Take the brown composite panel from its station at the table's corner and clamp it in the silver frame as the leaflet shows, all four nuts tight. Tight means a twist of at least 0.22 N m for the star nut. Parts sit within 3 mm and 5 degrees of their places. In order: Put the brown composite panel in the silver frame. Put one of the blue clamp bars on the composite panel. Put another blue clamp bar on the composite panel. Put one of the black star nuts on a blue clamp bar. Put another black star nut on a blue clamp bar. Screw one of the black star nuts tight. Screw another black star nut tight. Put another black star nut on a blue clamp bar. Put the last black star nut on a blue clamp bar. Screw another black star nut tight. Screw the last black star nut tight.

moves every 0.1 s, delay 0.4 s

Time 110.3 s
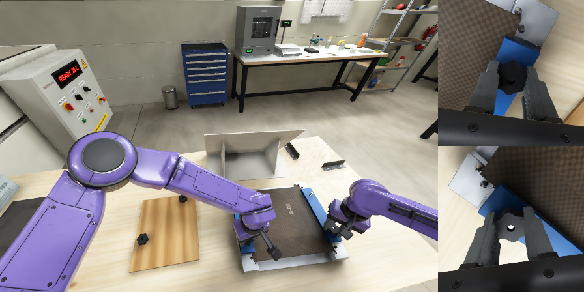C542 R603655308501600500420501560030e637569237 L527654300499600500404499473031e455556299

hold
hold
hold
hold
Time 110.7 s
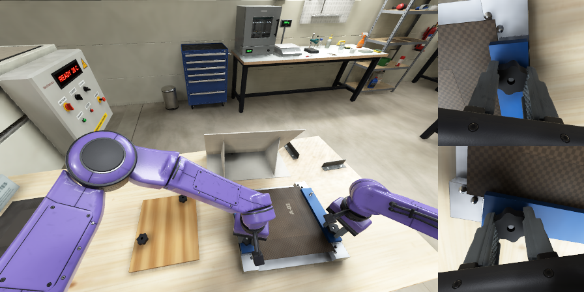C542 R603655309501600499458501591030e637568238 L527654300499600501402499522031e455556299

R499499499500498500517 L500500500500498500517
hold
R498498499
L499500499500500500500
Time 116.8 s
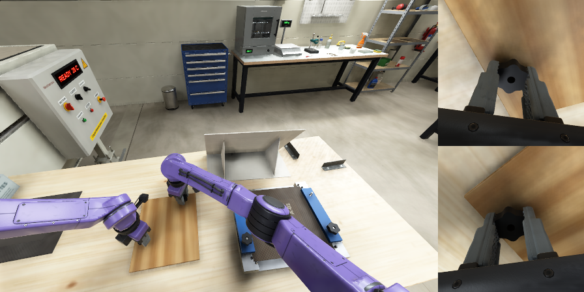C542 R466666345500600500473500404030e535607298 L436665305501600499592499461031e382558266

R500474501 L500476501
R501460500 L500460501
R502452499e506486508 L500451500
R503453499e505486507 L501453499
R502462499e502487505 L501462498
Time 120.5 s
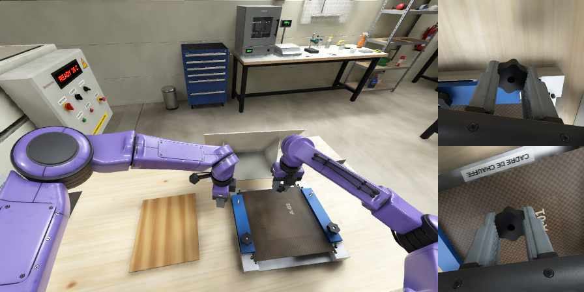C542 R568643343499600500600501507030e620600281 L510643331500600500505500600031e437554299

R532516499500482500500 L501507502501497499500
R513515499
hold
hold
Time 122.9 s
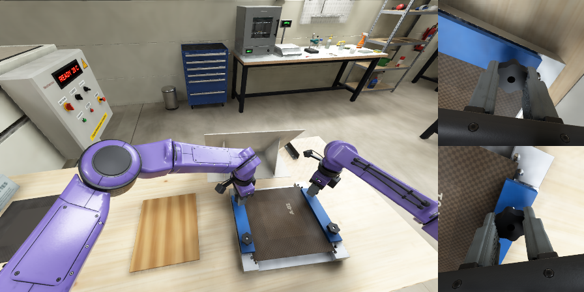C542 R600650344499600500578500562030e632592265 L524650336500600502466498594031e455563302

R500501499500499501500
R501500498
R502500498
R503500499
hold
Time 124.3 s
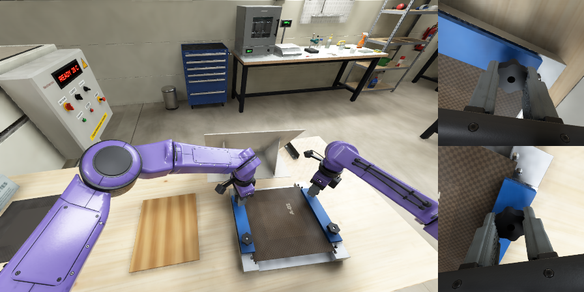C542 R601650343499600500578501563030e632591264 L524650335500600502466498594031e455563301

R499508499 L501507498
R499511498 L501509499
R499510499500504500500 L501509499499503500500
R499506499500522500500 L501506499499521500500
R499503498500543500500e499502501 L501503498500542500500
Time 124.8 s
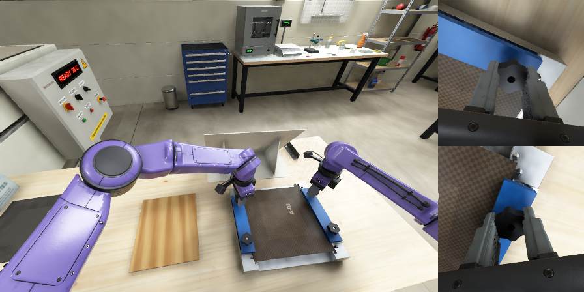C542 R601651343500600500578500563030e632592265 L524651335500600502466498594031e455563301

R499503498500558500500 L500502497500558500500
R500503498500564500500 L500502497499564500500
R500503498500565500500 L500502497499566500500
R500503498500565500500e500499501 L500502496500566500500
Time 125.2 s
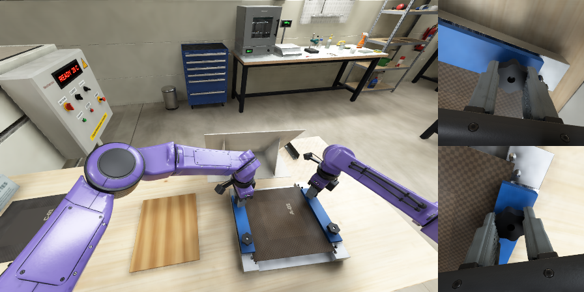C542 R601654343500600500585500552030e632592265 L525653336500600501478499597031e455565302

R500504498500565500500 L499502496500566500500e500499500
R500504498500566500500 L499502496500566501500
R500503498500566500500 L499503496500566501500
R500503498500566501500 L499503496500566501500
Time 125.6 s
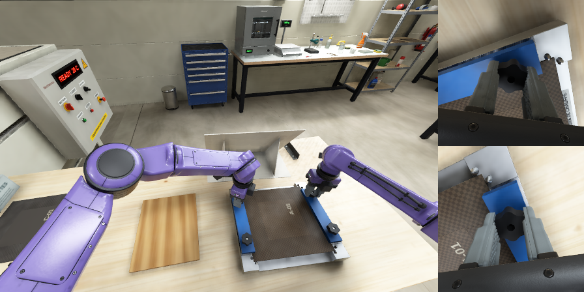C542 R601654343500600500598500480030e632592265 L525653335501600501550499587031e455565302

R500503498500565501500e500500500 L498503497500566501500
R500503498500566501500 L498503497500565501500
R500503498500566501500 L498503497500565501500
R500502498500566500500 L498503497500565501500
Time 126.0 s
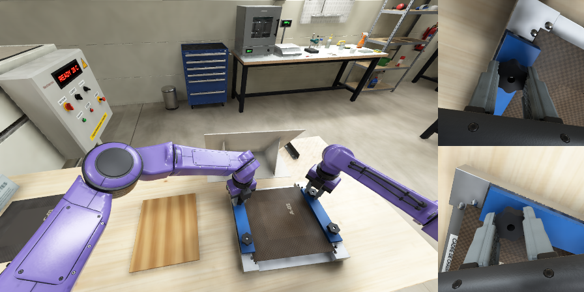C542 R601654342500600501556501417030e632591265 L525653335501600500596499527031e454565302

R500502498500565500500 L498503498500566501500
R500502498500565500500e500500500 L498503498500566501500
R500502498501566500500 L499503499500566501500
R500502498501566500500 L499503499500566501500
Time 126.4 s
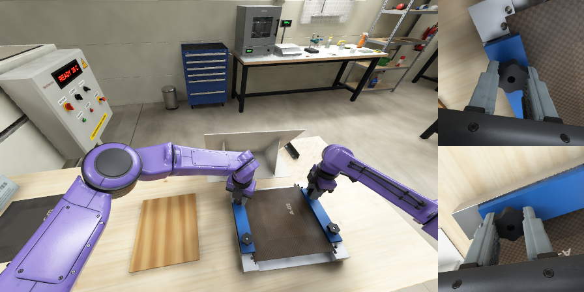C542 R600654342500600501482501402030e632590265 L525653335501600499588499452031e454565302

R500502498501566500500 L499503499500566501500
R500502498501565500500e501499498 L499503499500566501500
R500502498501565500500 L499503499500565500500
R500502498501566500500 L499503499500565500500
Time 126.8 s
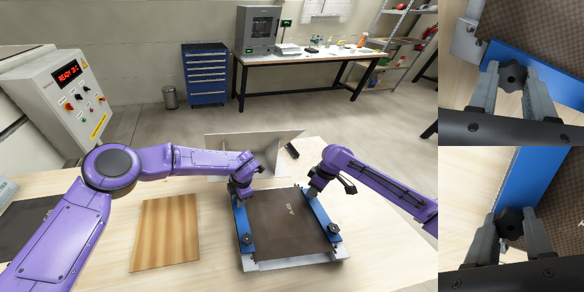C542 R600654342500600500418501443030e632590266 L524653334500600499528499404031e453566302

R500502498501566500500 L500502499500566500500e502498499
R501502498500566500500 L500502499500566500500
R500502498500566500500e501501497 L500502498500566500500
R500502498500566500500 L501503498500566500500
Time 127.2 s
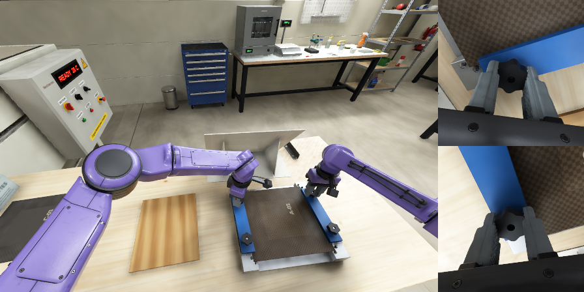C542 R600654343501600500401501516030e632589266 L524653335499600499453499412031e453566302

R500502498500565500500 L501503498500566500500
R500502498500563500500 L500502498500563500500
R500502498500551500500 L500502497500551500500
R500502498500536500516 L499502497500536500516
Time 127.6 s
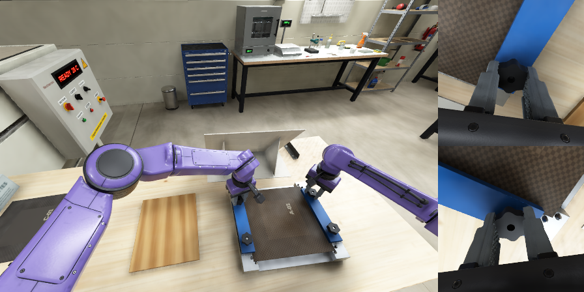C542 R600654343500600500442500581030e632588266 L524653335499600500404499471031e454566302

R500502498500520500500 L499502496500520500500
R500501498500506500500 L500501499500506500500
R500500499500482500500 L501500500500482500500
R500500500500458500500e500503499 L500500501500458500500
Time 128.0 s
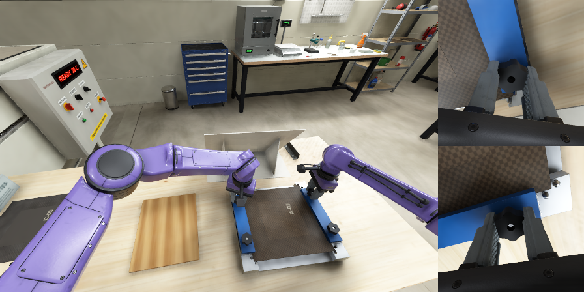C542 R600654343500600500507500600030e632587266 L524653335499600501407499538036e454566302

R500500500500441500500 L500500500500440500500
R499500500500434500500 L499500499500434500500
R499500500500433500500e500504500 L500500499501433500500e501498500
R499500500500432500500 L500500499501433500500
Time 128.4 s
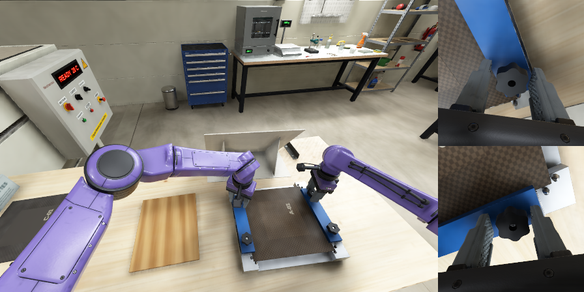C542 R600654343500600500506500600046e632587266 L524654335499600501407499538047e454567302

R500501500500433500500 L500500500501433500500
R500500500500433500500 L500500500500433500500
R500500500500433500500e500503499 L500500500500433500500
R500499500500433500500 L500500500500433499500e502498500
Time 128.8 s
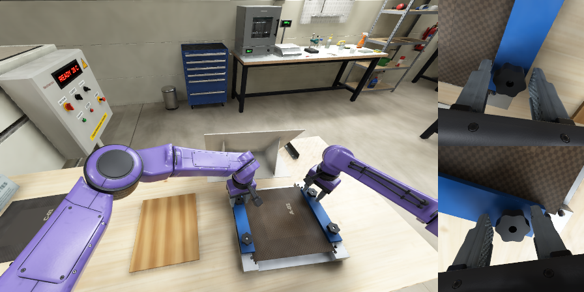C542 R600654343500600500435500576046e632588266 L524654334499600500407499462047e454567302

R500500499500433500500 L500500500500432500500
R500500499500433500500 L500500500501432500500
R499500499501433500500 L499500500500433500500
R499500500501433500500e500503499 L499500499501433500500
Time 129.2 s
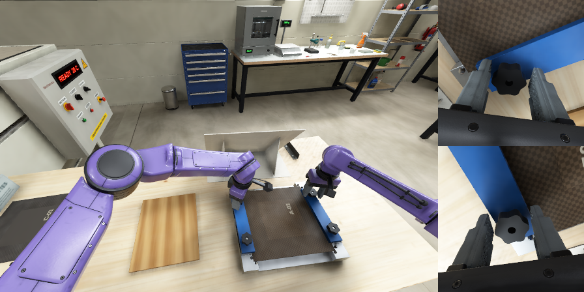C542 R600654342500600500400500505046e632589265 L524654334499600499463499407047e454566302

R499500501500433499500 L499499500500433500500
R500500501500432499500 L500499500500433500500
R500499501500432499500e499503501 L500500500500433500500
R500500500500433500500 L499500500501433500500
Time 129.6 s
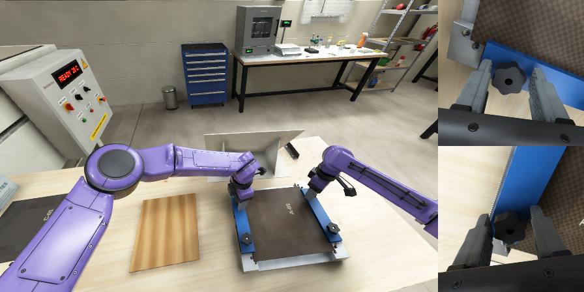C542 R600655342500600501427500432046e632589265 L524654334500600499541499409047e454566302

R500500500500433500500 L499500500501433500500
R500500500500433500500e500504499 L500500500500433500500e502497499
R500500500500433500500 L500500500500433500500
R499501499500433500500 L500500500500433500500
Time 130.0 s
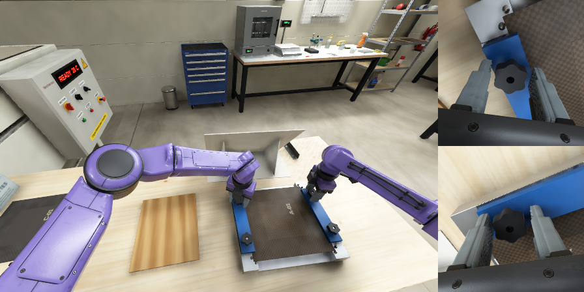C542 R600654342500600501499501400046e632590265 L525653335501600499594499467047e454566302

R499500499500433500500 L500500500500433500500
R499500499500433500500e500502499 L500501499500433500500
R500499500500433500500 L500501499500432500500
R500500500500435500500 L500500499500435500500
